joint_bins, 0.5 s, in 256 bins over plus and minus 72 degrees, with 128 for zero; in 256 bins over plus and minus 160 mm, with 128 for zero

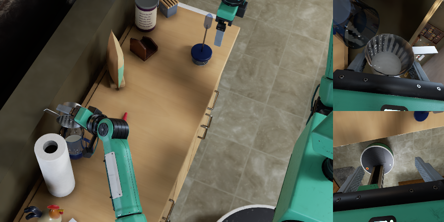R joints -16 142 44 94 -39 99 -143, 477 -280 452, 0 0 -100, 0 -100 0, 110. L joints 77 20 -69 79 -147 58 156, 847 37 183, 84 -22 -49, 53 19 83, 79. Torso joints 580. Camera 357 703 1542, 13 -50 -85, -93 -37 7

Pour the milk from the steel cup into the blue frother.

128 128 128 128 128 128 128 255 142 119 115 116 144 145 92 160 128
